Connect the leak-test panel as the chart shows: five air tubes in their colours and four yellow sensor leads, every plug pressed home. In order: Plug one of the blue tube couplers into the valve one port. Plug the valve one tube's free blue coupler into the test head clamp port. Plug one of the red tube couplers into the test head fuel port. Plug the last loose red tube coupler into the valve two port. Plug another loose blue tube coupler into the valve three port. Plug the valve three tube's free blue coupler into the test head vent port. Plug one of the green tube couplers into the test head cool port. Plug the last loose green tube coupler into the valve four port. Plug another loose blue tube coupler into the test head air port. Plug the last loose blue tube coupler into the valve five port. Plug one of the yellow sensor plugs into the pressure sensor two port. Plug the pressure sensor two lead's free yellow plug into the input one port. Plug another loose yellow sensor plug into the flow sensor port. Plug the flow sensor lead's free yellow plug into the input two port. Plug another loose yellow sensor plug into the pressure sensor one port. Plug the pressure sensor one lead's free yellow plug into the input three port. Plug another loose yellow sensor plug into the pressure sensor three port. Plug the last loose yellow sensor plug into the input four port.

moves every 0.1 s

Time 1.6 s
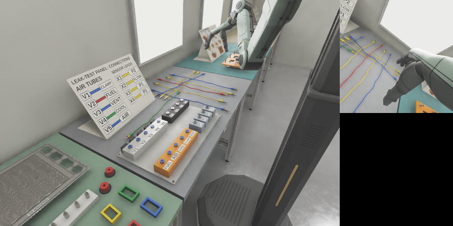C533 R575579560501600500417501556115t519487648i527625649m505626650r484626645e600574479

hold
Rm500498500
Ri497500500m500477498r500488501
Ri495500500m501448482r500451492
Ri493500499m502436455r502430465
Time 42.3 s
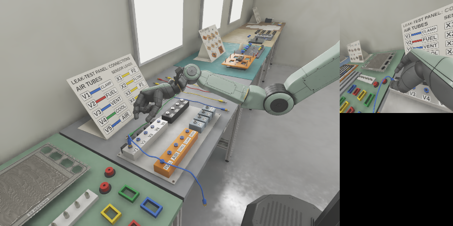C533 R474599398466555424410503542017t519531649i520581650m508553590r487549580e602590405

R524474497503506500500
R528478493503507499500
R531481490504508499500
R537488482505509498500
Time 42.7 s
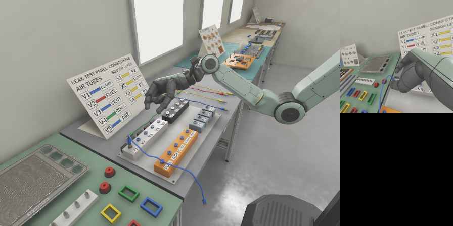C533 R486588396458559432416501553017t519531649i520581650m508553590r487549580e612597400

R543496474506510496500
R545503470507510495500
R544508469507509494500
R543511469507509493500
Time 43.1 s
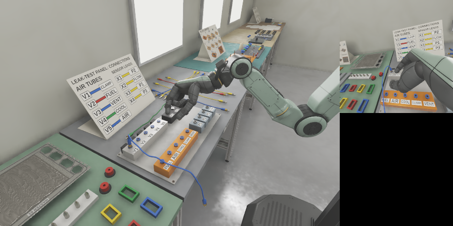C533 R505589384452569446426501567017t519531649i520581650m508553590r487549580e627604389

R542511469506509493500
R542510468506509493500
R542510468506509493500
R541510469506509493500
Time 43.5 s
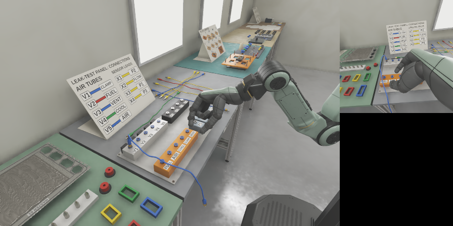C533 R524593371451577460437500578017t519531649i520581650m508553590r487549580e639608382

R541511469505509492500
R538517471504508492500
R535527474504508493500
R526539481502506495500
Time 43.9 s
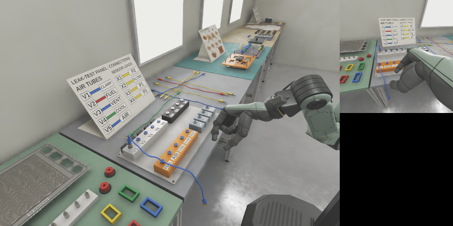C533 R541601359454584473450500587017t519531649i520581650m508553590r487549580e647609379

R515548490500503497500
R506553499499501499500
R501554504498500501500
R499553506
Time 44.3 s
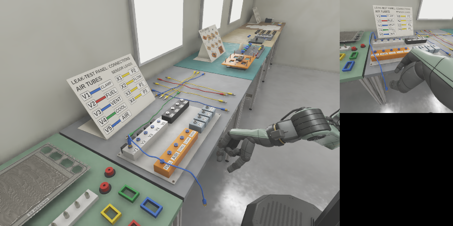C533 R545623357453584473453502588017t519531649i520581650m508553590r487549580e659610385

R499553505498500501500
R499553505498500502500
R498553505498500502500
R499550505498500502500
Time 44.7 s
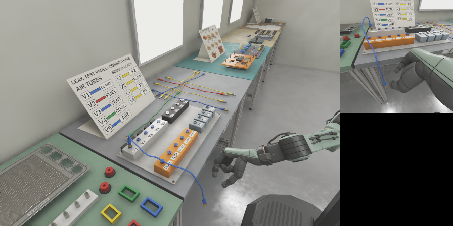C533 R544647360452583471453503588017t519531649i520581650m508553590r487549580e666610388

R499545504499500502500
R500535503499500502500
R500523502
R500512501
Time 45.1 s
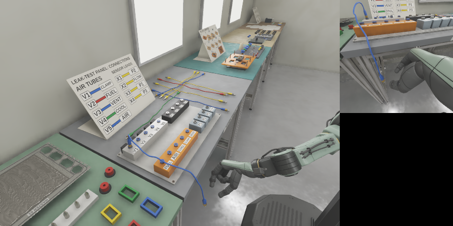C533 R544662361449581470453504588017t519531649i520581650m508553590r487549580e668610389

hold
hold
hold
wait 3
R491503492498505498500
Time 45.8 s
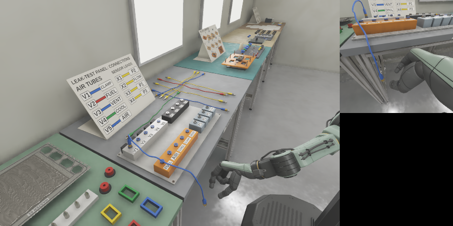C533 R543663361449581470453503588017t519531649i520581650m508553590r487549580e668610389

R482507484497510497500
R479509484498507498500
R481511488499503499500
R484511492
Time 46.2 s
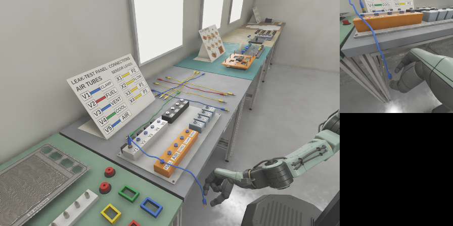C533 R535667355449581472463508592017t519531649i520581650m508553590r487549580e655610383

R489508494
R494505497
hold
hold
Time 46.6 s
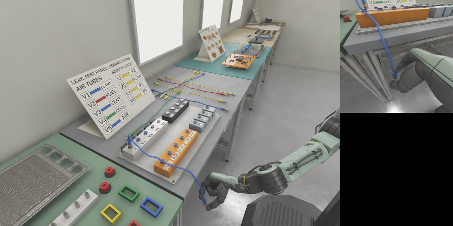C533 R532670354449581472463508592017t519531649i520581650m508553590r487549580e651610381

Rt500503500i500499500
Rt500506500i500496500
hold
Rt500505500i501495500
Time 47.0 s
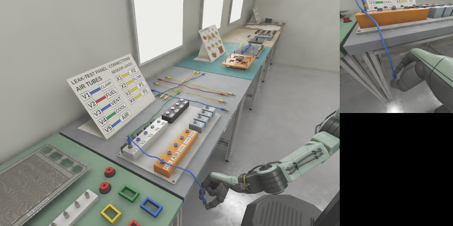C533 R532670354449581472463508592011t519536649i520578650m508553590r487549580e651610381

Rt500504500i501495500
Rt500504500i501495500
Rt500504500i500495500
Rt500504500i500495500
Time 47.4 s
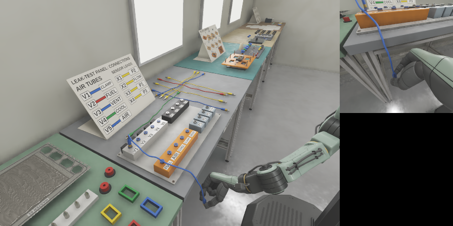C533 R532670354449581472463508592003t520540649i521572650m508553590r487549580e651610381

Rt500504500i500495500
Rt500504499i501496499
Rt501514495i502486495m500500497r500500497
Rt502524490i504477490m500499496r500500496
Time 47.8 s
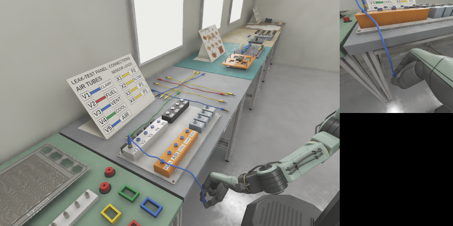C533 R532670354449581472463508592000t520542649i521570650m508553590r487549580e651610381

Rt503527489i505475489
Ri505474489m500500496r500500497
Rt504526490m500500496r500500497
Rm500500496r500500497
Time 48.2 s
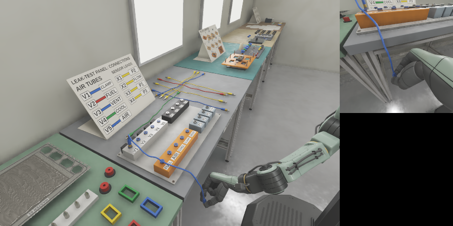C533 R532670354449581472463508592000t519543648i522569650m508552585r487549575e651610381

Rm500500496r500500497
Rm500500496r500501497
hold
Rm500500497r500501497
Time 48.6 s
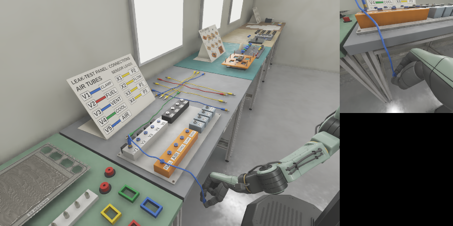C533 R532670354449581472463508592000t519543648i522569650m508552579r487549571e651610381

hold
Rm500501498r500501498
hold
R501498499m500501498r499502499
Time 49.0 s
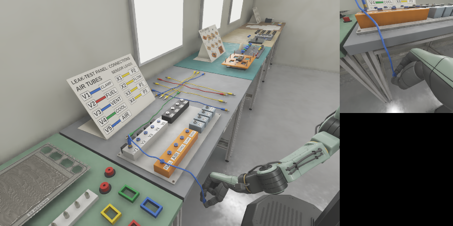C533 R532670354449581472463508592000t519543648i522569650m508553577r487551568e651610381

R506486496501503502500
R511473493502506504500
R514463492502508505500
R514458494502508505500
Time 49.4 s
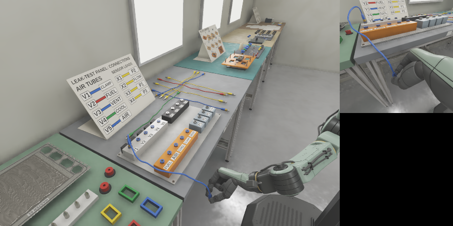C533 R536656351441578480471503596000t519543648i522569650m508554575r486552568e654610381

R509455502502506504500
R504454511502504503500
R500455518
R498456523500501500500
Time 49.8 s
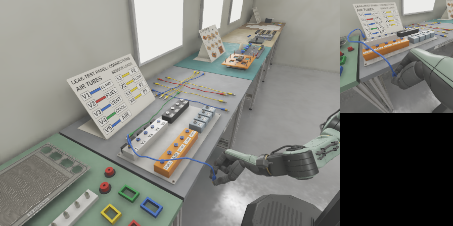C533 R538636357438577484476501597000t519543648i522569650m508554575r486552568e655610382

R497457525
R497457524
R497457524
R497458525500501501500
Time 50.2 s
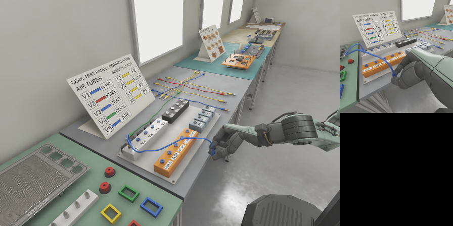C533 R537617368438577484476501597000t519543648i522569650m508554575r486552568e654610383

R494463529500502501500
R490469534500503502500
R485480539499505503500
R483492542499506503500
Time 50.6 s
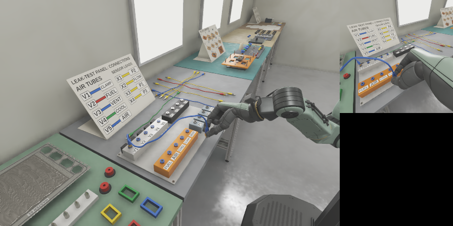C533 R532606384435575486481502598000t519543648i522569650m508554575r486552568e650610382

R482501541499506504500
R483506537499506504500
R487506527499505503500t505527490
R492505516500504502500
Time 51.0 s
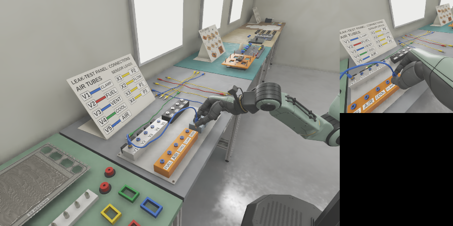C533 R526607398432572489487503599000t519544648i522569650m508554575r486552568e647609384

R496503507
hold
hold
hold
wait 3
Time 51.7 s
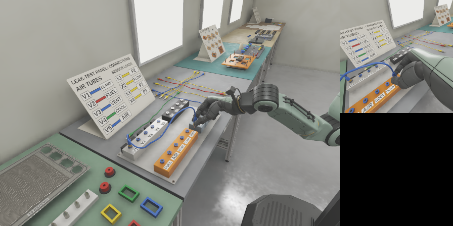C533 R525608400431571491489503599000t519544648i522569650m508554575r486552568e647609384

R486503498499500501500
R472506496
R471510496
R477514496
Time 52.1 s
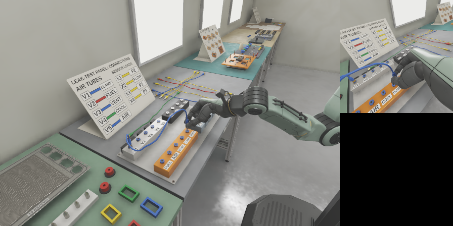C533 R516611399430571490489503599000t519544648i522569650m508554575r486552568e640608383

R488517498499500501500
R497517499
R500511500
hold
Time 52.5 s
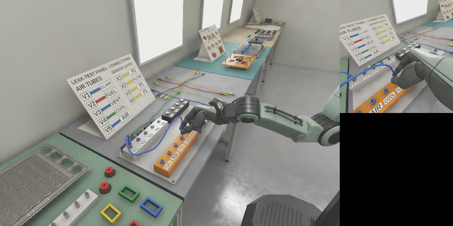C533 R512617398430570490489504599000t519544648i522569650m508554575r486552568e639608383

hold
hold
hold
R501500500
hold
